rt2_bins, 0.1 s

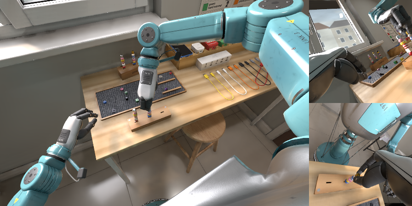R 443 -169 99, 1 2 -100, -74 67 0, 0, tips 15 37 124, 16 59 125, 6 44 72. L 519 21 55, 50 -64 -59, -54 30 -79, 2, tips 15 -38 124, 21 -55 125, 4 -56 125. Base. Camera 166 -36 524, 52 -29 -80, -49 -87 0

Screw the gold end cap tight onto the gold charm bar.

0 128 128 129 128 128 123 255 128 128 128 128 128 128 128 128 127 128 128 128 128 128 128 249 128 128 128 128 128 128 128 128 128 128 128 128
